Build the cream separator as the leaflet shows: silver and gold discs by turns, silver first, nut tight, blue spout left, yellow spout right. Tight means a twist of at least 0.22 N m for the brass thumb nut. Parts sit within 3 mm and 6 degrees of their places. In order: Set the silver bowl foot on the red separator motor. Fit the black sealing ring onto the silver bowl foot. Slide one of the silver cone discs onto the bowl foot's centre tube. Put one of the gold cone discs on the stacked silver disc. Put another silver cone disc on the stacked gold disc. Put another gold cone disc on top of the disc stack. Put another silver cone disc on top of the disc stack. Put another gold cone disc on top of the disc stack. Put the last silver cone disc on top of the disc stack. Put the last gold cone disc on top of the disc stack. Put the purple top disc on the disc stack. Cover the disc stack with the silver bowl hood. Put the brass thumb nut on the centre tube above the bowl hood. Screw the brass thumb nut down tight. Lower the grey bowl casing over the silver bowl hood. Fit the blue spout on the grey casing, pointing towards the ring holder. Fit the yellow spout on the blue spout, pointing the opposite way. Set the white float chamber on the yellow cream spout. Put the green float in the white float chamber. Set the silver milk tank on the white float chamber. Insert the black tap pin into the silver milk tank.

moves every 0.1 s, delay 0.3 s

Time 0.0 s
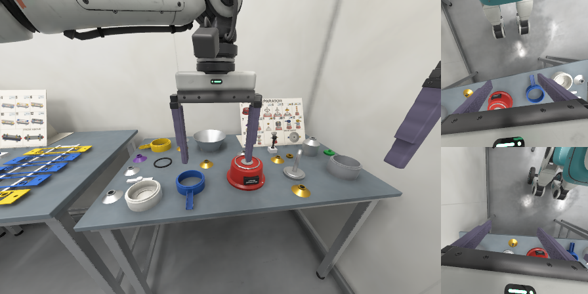C527 R589534303500600500400500496128e619494239 L498544321500600500400500495128e438490278

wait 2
R502500499500501501500
R504501498501504501500
R507501497502506502500
R509501497502508504500
R512502496502511505500
R513504495502512506500
R513505494502514507500e513517486
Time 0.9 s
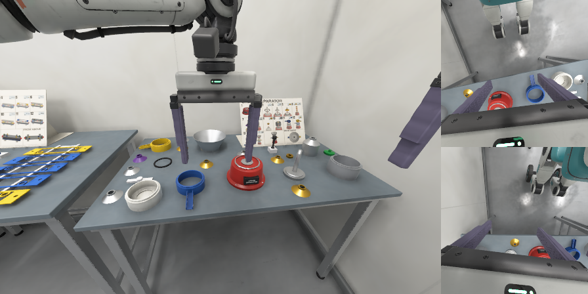C527 R592534302496600502400496504128e622497237 L498544321500600500400500495128e438490278

R513507494502515508500e513519486
R512509494501516509500e514525488
R510512496500517511500e515530490
R507514498500517512500e515533493
R503515499500516512500e514537496
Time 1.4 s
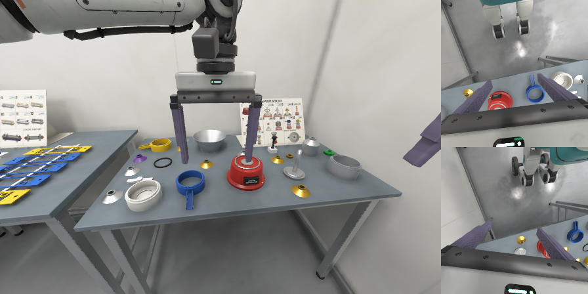C527 R599538299483598509407481530128e630508230 L498544321500600500400500495128e438490278

R499516501498515513500e511537500
R494516504497515514500e509538505
R489515507496514514500e507538509
R484514509495512513500e504533514
R481512512494511512500e501528516
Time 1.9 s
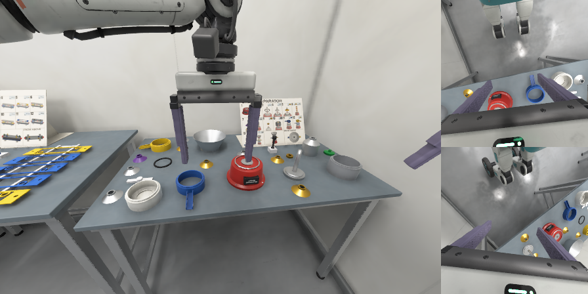C527 R600545298465593515425463555128e636524228 L498544321500600500400500495128e438490278

R478510513493511511500e499524519 Le500500499
R477507513491510510500e498521522
R476504514491509509500e496515523 Le499498500
R476503515490509508500e496510523
R476501514490510506500e495505523
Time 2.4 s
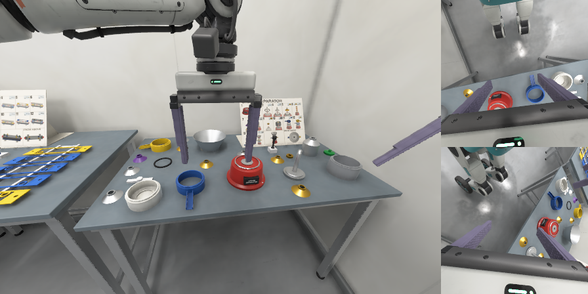C527 R589552305447583515452456576128e637544239 L498544321500600500400500495128e438490278

R475499514490509504500e494500524
R475498513491508502500e494495522
R475497512491509501500e494492520
R477497511491509500500e493492520
R479496510491509499500e493489518 Le499500500
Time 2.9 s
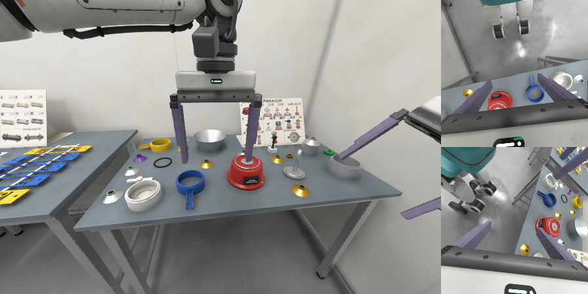C527 R575552313441580509470468590128e634546252 L498544321500600500400500495128e439490278

R481496509491509498500e493486515 Le499501500
R484496509492510497500e493485513
R487496509493510497500e494485510
R489497508494510496500e495482506
R492497507495510496500e495482505
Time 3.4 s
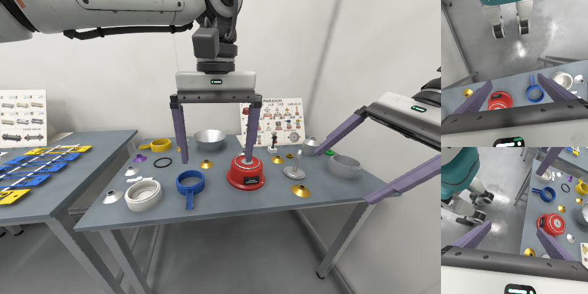C527 R564551318445583505486485598128e630539262 L498544321500600500400500495128e438490278

R494496506496510496500e495484505
R495497506496510496500e495484504
R497497506496510496500e496486502
R499497505497509496500e496487502
R499497504498507497500e497488500
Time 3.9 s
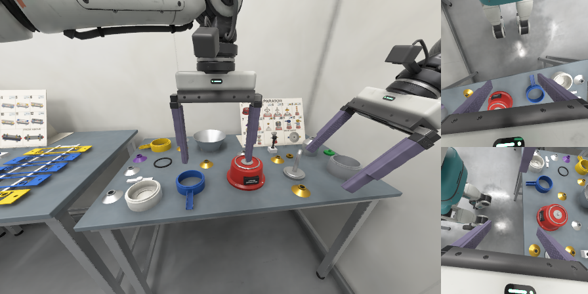C527 R560549322453588506505496600128e626530265 L498544321500600500400500495128e438490278

R499498504499506497500e497490500
R500498503499506498500e498493500
R501498502499505498500
hold
R500500501500501499500
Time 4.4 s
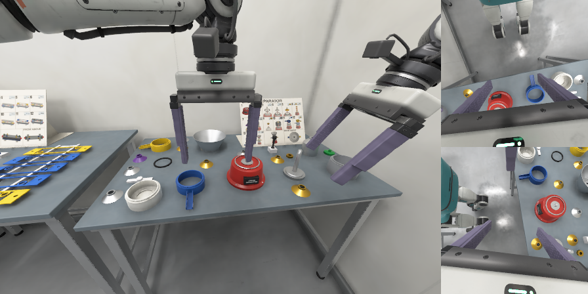C527 R559547325459591508519500598128e625524266 L498544321500600500400500495128e439490278

hold
hold
hold
B502500495
B507500485
B514500471
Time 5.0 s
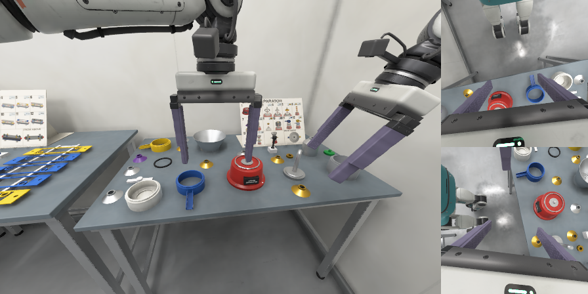C527 R560547325461591509521500598128e624523266 L498544321500600500400500495128e438490278

R501501501 B520499458
L501500501 B525499447
R502500500 L502500500 B528498438
B531498431
R501500499 B533498427
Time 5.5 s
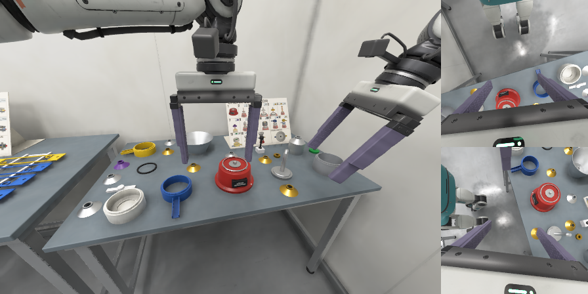C527 R560547325461592509521500598128e624523266 L498544321500600500400500495128e439490278

B534498426
R500500500 B534498428
B531498433
B528498439
B524498448
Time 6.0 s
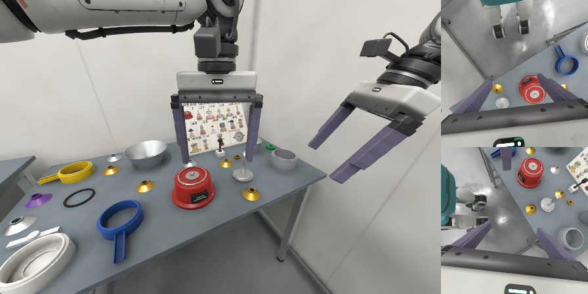C527 R560547325460591509521500598128e625523266 L499544321500600500400500495128e439490278

B518499459
R499500500 L499500500 B512500472
B506500486
R498500500 B503500501
L499500500 B505500514
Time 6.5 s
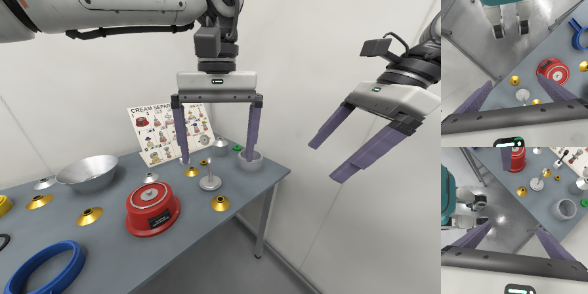C527 R560547325460591509521500598128e624523266 L499544321500600500400500495128e438490276

B511500527
R499500502 B517501539
L499500501 B522501551
L498500500 B526501560
R499500500 B528502567
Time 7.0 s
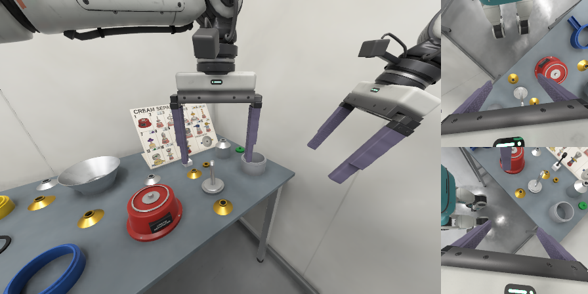C527 R559547325460591509521500598128e624523267 L498544321500600500400500495128e438490278

B530502572
R498500500 B531502574
Re500497498 B531502574
B530502572
B528502567
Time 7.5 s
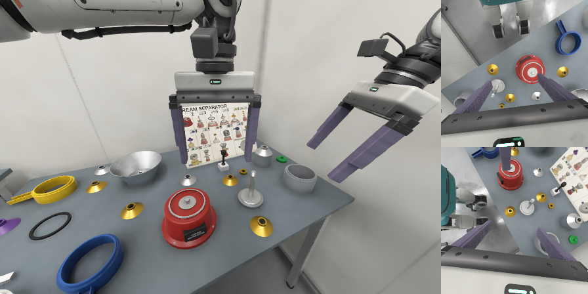C527 R559547325461591509521500598128e624523267 L498544321500600500400500495128e438490278

B525502559
B521501550
R501500499 B516500539
B511500527
R502499499 B505500513
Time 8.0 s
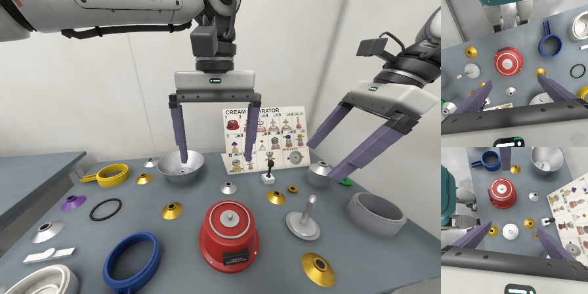C527 R559547325461592508521500598128e624522266 L498544321500600500400500495128e438490278

L501500500
hold
L501500500
R500501500
hold
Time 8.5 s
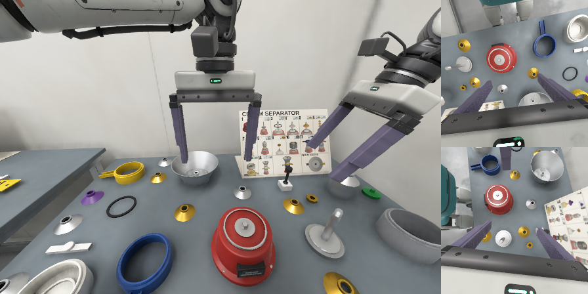C527 R560547325461591509521500598128e624522266 L498544321500600500400500495128e438490278

R500500500
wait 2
R501501499500500500460 L499501500500499500460
R506507493500501501460 L491505501499496500460
R512514486500503502460 L481510502497493500460
R518523479501505503500 L471516502495489499500
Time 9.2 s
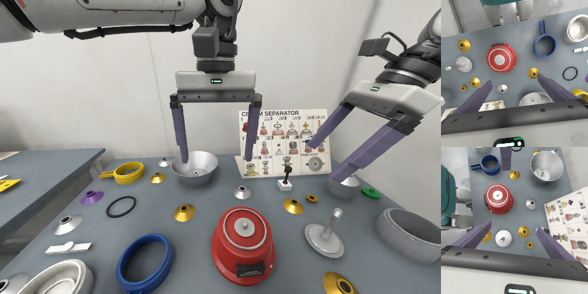C527 R560547325461591509521500598128e624522266 L498544321500600500400500495128e438490278

R521530475501505503500 L463521503494485499460
R518534478500504502460 L458523504494484499460e466509500
R513534485499502502460 L457524504494483498460e465510498
R507528492499501501479 L457524504493483498469e465512497
R502519497 L458524504493483498500e467514497
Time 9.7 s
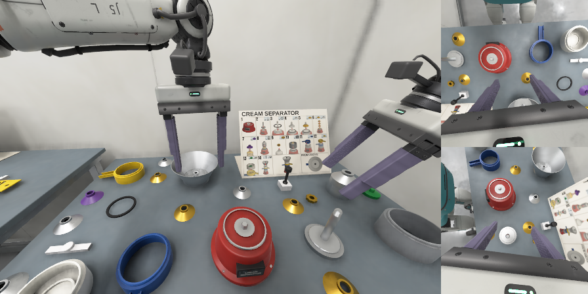C527 R568558315458590513528499596077e634533249 L484552323502600493403500475067e424494279

R500510499 L458524504494483497500e467515495
L458524504495483497500e467516493
L458524504495483496500e469517493
L459524505495483496500e471517492
L459524506495483496500e473518491
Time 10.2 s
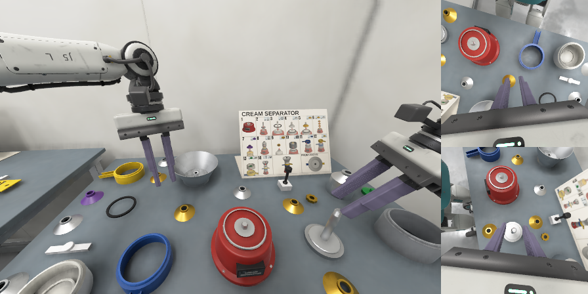C527 R570569312457589513530500595046e636537244 L461565325511598483416500445026e405502277

L459524506495483496500e475518491
L458524506496483495500e476519490
L458524506496483495500e476523489
L459524506497483495500e477526490
L461524506497483495500e480524490
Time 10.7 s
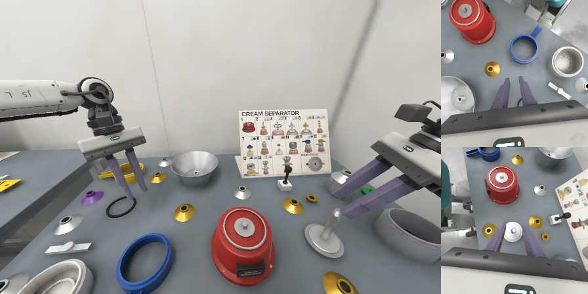C527 R570569312457589513530500596046e636537244 L438579328526594480438500421026e390512272

L465523506498485495500
L471522505499488496500
L480519503499492498500
L489514502499496499500
L496507502
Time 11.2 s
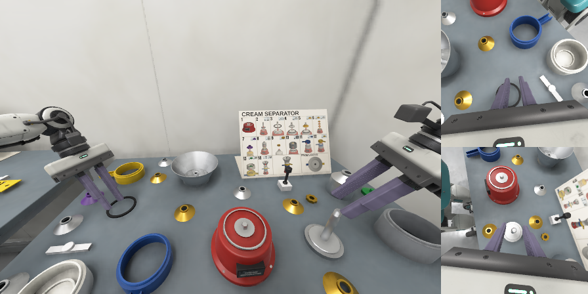C527 R570569312457589513530500596046e636537244 L417592331541590485465500406026e380525267

hold
L500500500
hold
R500502500 L500500500
R500510501
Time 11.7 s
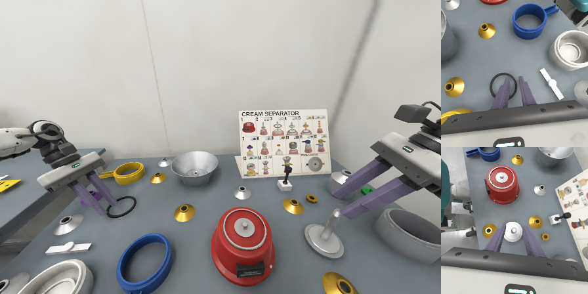C527 R570569312457589513530500596046e636537244 L413597332544589486470500405026e380527267

R500519501
R501527501
R501532501
R500530500
R500525500
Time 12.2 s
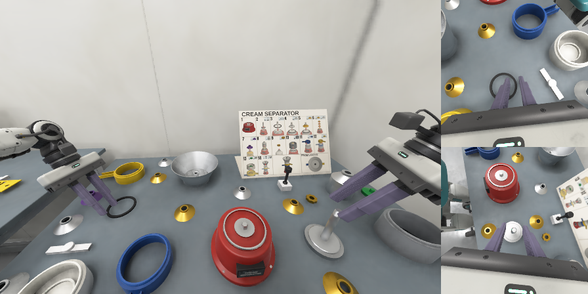C527 R570574312457589513530500596046e636538243 L413597332543589486470500405026e380527267

R500519500
R500513500
R500506500
R500502500
hold
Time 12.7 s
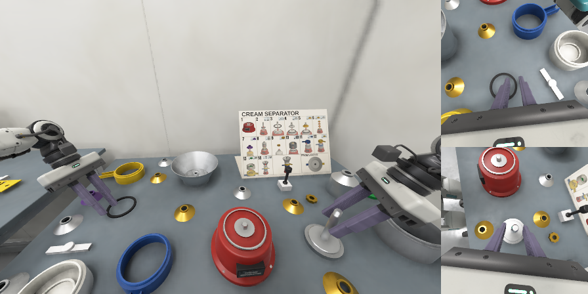C527 R570589312457589513530500596046e637541239 L413597332543589486470500405026e380527267

R500500500500500500462
hold
hold
hold
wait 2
R500498500
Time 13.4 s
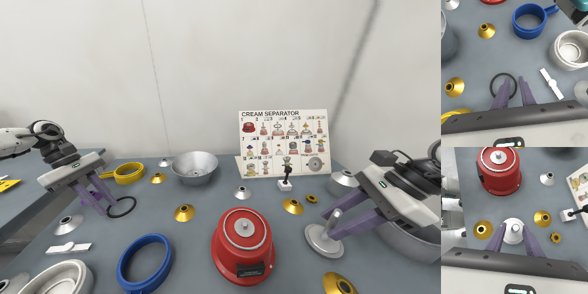C527 R570590313457589513530500596024e637541239 L413597332543589486470500405026e380527267

R498490500
R494479500500499501500
R486468500501497500500
R477462499501496500500
R470460498500495500500
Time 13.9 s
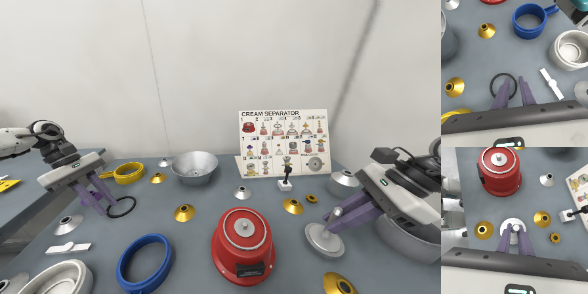C527 R570587312457589513529500596017e637541240 L413597332543589486470500405026e380527267

R466462497500494501500e489480528
R461467497500493501500
R457473498501492501500
R453482497500492500500
R450488497500492500500
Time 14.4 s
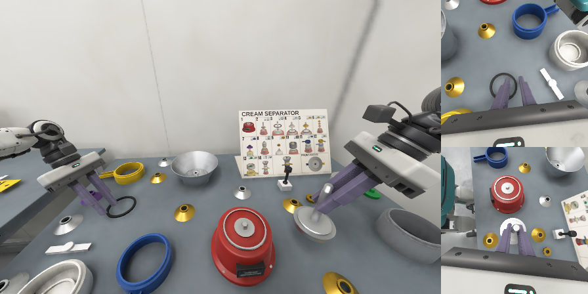C527 R555567312456589509520500598017e633534252 L413597332543589486470500405026e380526267

R450494497500491501500
R452498497501491501500e474487530
R457501498501492501500e476488525
R465503498500494501500
R476505499500496501500
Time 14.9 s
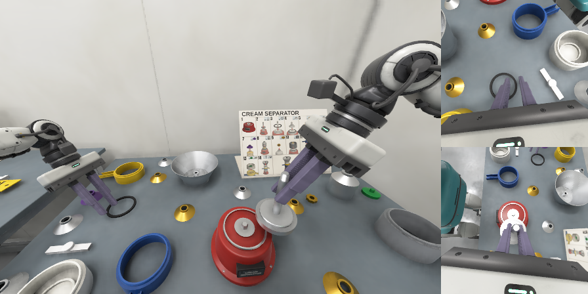C527 R529560310455589502504500600017e622524270 L413597332543589486470500405026e380527267

R486506499500498500500
R494504499500499500500
hold
hold
hold
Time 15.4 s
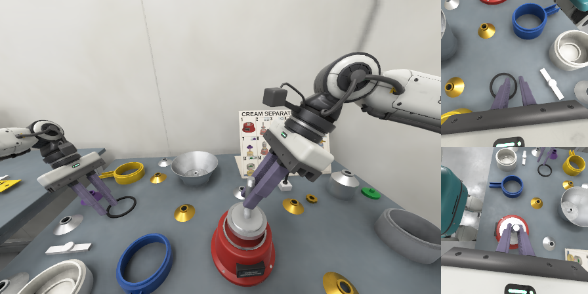C527 R514563309455589498495500600017e611521281 L413597332543589486470500405026e380527267

R500503500 L500509499
R499507500 L499518499
R499508500 L499519499501500500500
R500505500 L500514500
L500507499
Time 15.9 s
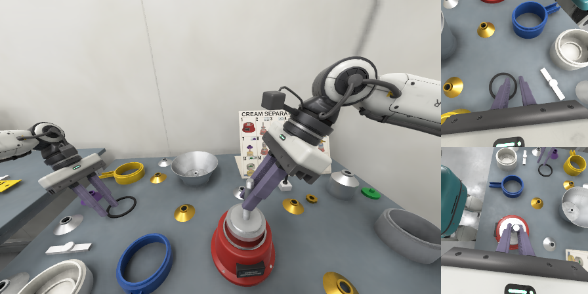C527 R514565309455589498495500600017e611522281 L413601332543589486470500405026e379528267

hold
R500499500 L500500500
L500500500500500500474
hold
hold
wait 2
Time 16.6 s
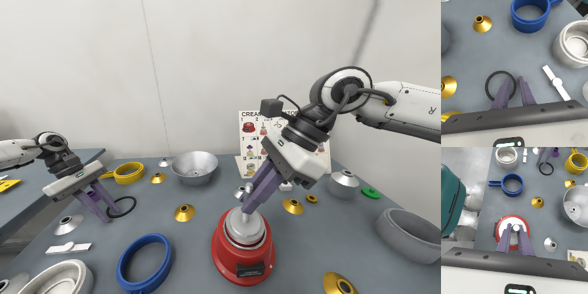C527 R514567309455589498495500600017e612522281 L413605331543589487470501405026e379530267

hold
L500498500
L500490500
L500482500
L500479500
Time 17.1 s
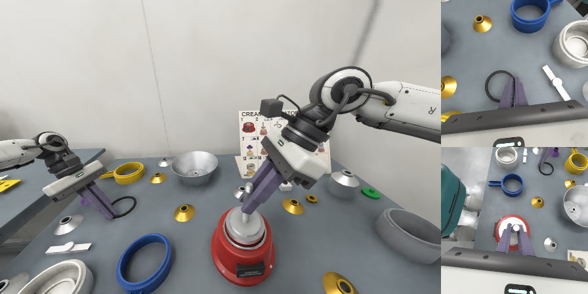C527 R514567309455589498495500600017e612522281 L413604331543589487470500405005e379530267

L500481500e502490499
L500488500
hold
hold
hold
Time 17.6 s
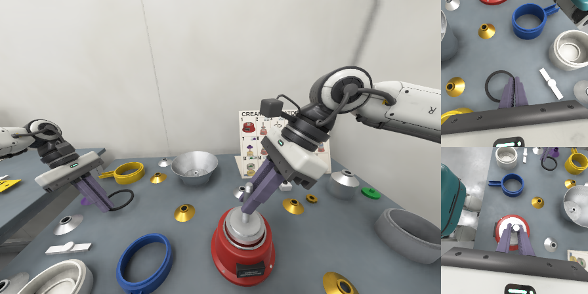C527 R514567309455589498495500600017e612522281 L412595332543589487470501405005e379526266

R500500500500503500500
R500501500500510500500
R500503501500515500500
R500503501500516500500
R500503501500515500500
R500503501500515500500
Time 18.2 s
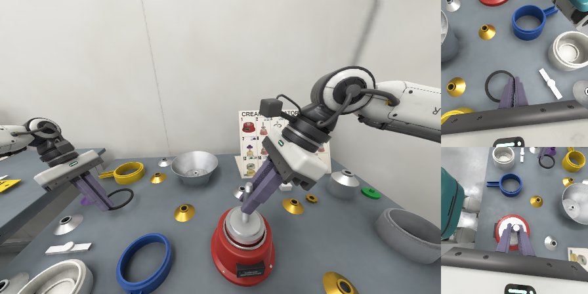C527 R514567309455589503505500600017e613521280 L413595332543589487470501405005e379526266

R500503501500516500500
R500503501500516500500
R500503501499516500500
R500503501499516500500
R500502501500516500500
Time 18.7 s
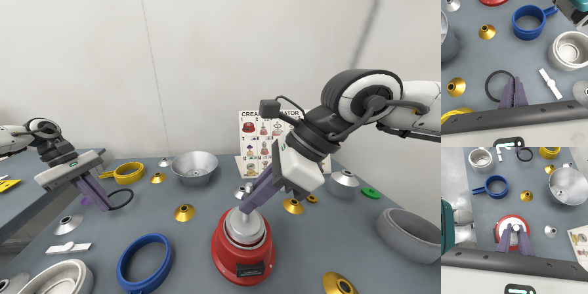C527 R514567310457589516535499594017e614518278 L413595332543589487470501405005e379526266

R501502501500515500500
R501502501500515500500
R501501501500516500500
R500499500500516500500
R500500501500515500500
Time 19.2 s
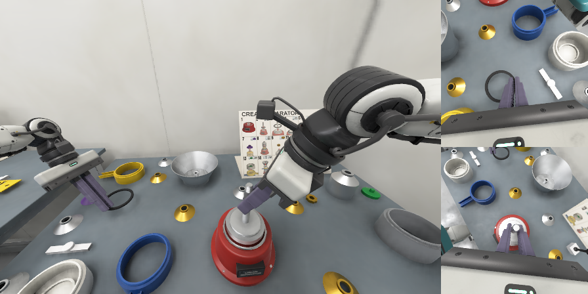C527 R514568310464589528561500580017e612514277 L413595332543589487470501405005e379526266

R501501501500515500500
R501503501500517500500
R501503500500514500500
hold
hold
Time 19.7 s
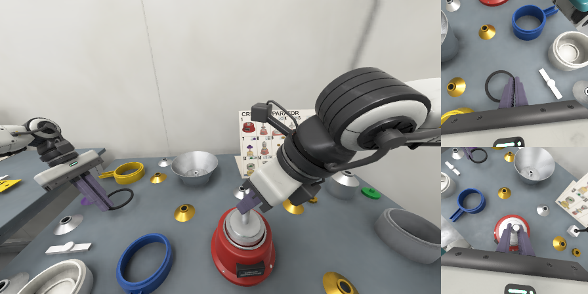C527 R514568311473589537581500559017e607509279 L413595332543589487470501405005e379526266

hold
R501505500
R501507500
hold
hold
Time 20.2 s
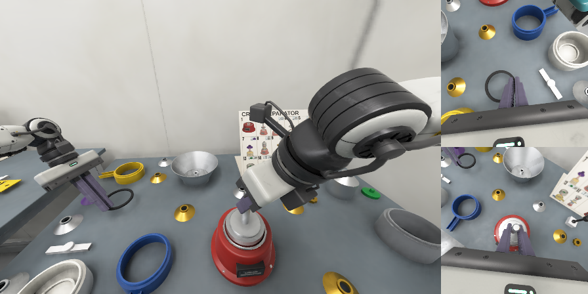C527 R514568311476589540586500551017e606508279 L413595332543589487470501405005e379526266

R500499500500500500500
hold
hold
hold
R500499500500500500529 L509494497500499500500
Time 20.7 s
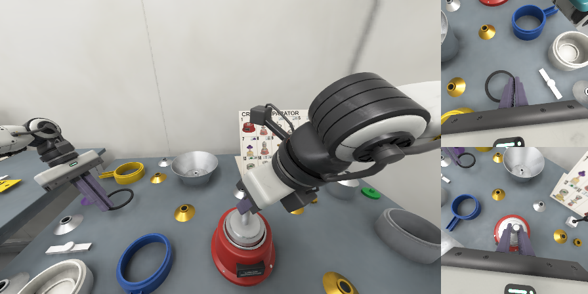C527 R514569310476588540586500551017e606508279 L413595332543589487470501405005e379526266

R500500501 L518487495500497500500
L527479492500496500500
L533474490500495500500
R500501499 L537471489500495500500
R501500498 L539470488499495500500e503483495
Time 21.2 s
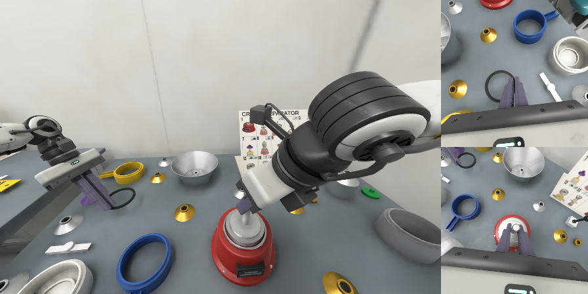C527 R514569311476588540586500551027e606508279 L416593330543589488472501404005e379524264

R505495492499500499500 L540470488499495499500e504482495
R511488486 L540470488500495499500e505483496
R520481482 L539470488500494499500
R531478483500501500500 L540469488500494499500
R542481495499501500500 L540469488500495500500
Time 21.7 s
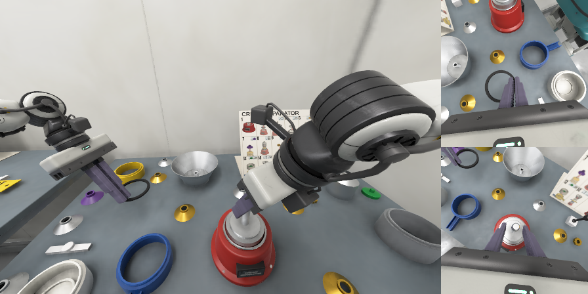C527 R515568309477589539586500551046e606508278 L437577324544590492482500402005e379516260

R549487508498501499500 L539470488500495500500
R552492516498502499500 L540471489500494499500e515478501
R552494518498502498500 L541472488500494499500e518476501
R552494520 L543475487500495499500e519478502
R551494521499502499500 L544479487500494499500e521479503
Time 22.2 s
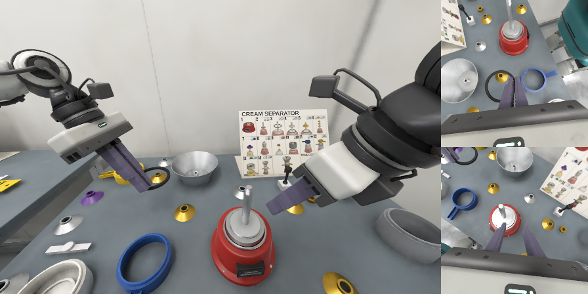C527 R536558306477589538587501550046e624516262 L460559317544590498493501400005e385504260

R551494520499502499500 L546484487500494499500e523479503
R550494519499502498500 L547488486500494500500
R545495517499502498500 L548493486500493500500
R538495515 L549497486500493499500
R528496512499501499500 L548500485500493499500e532481501
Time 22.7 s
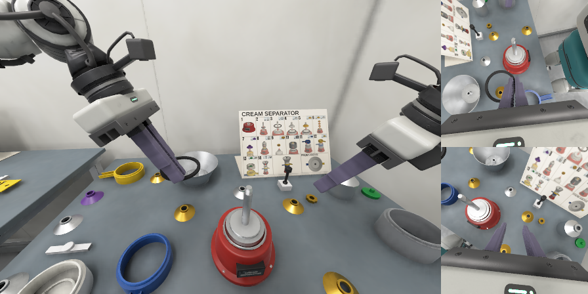C527 R564554316479591537588501548046e633527251 L485547310545589503505501400005e398491261

R519497508 L546500486500493499500e534481499
R510499504 L541502488500494499500e531485499
L534504490500496499500e527489499
L523505494500497499500e519493499
L514506496e511497500
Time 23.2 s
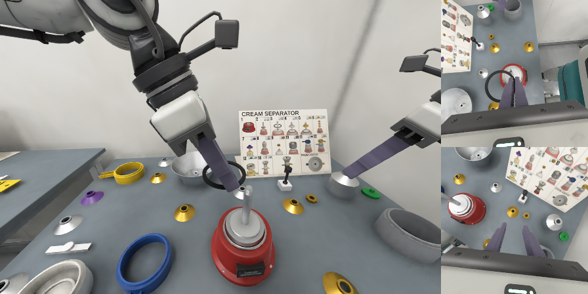C527 R580552322481592535588501547046e634529248 L511546302544590508518500402005e416481262

L506505498e504499501
Le500500501
hold
hold
R492505505500499500500 L500510500499500500500
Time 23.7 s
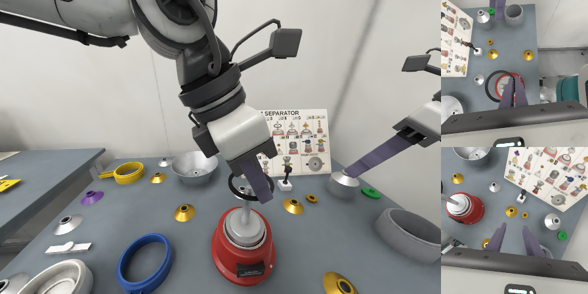C527 R581552323481592535589500546046e634529248 L520549299544589510522500402005e422479262

R483510511501497500500 L499521501497499499500
R474516517501495500500e494493513 L499531502495500498500
R467520520501493501500 L499537502494500498500
R463523523501492501500 L499539501494500499500
R462524524501492501500 L500536501494500499500
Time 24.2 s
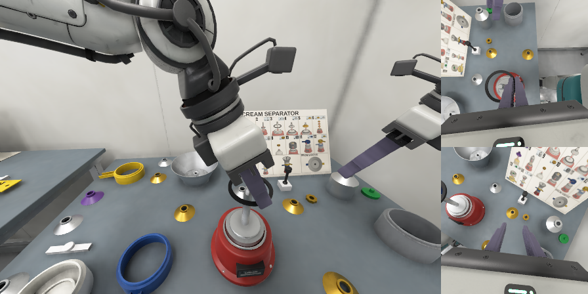C527 R576555326480591535587500549046e632527252 L520555300545589507522497403005e422482266

R461524525501492501500 L500529501496500499500
R461524525502492501500 L499522500
R461524524502492501500 L499515500
R461524524501492501500e479499529 L500510500500500500500
R461524525501492501500e476499529 L500506499
